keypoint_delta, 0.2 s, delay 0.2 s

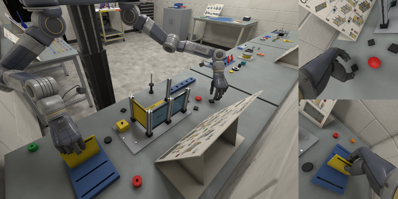R -254 453 286, 0 100 0, 64 0 -77, 0, tips 15 39 124, 24 54 126, 6 54 125, -10 40 65, -21 39 58. L 400 517 684, 0 100 0, -5 0 100, 45, tips 15 -17 124, 23 -77 126, 7 -77 125, -10 -40 66, -21 -39 60. Base. Camera 568, 0 63 78, 100 0 0

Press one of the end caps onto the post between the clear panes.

R501456500503500498498500506t502518492i498491497m500493496r500500496l501500496 L500500500500500505500500496t500501500i500500500m500500500r500500499l500500500 B500500500
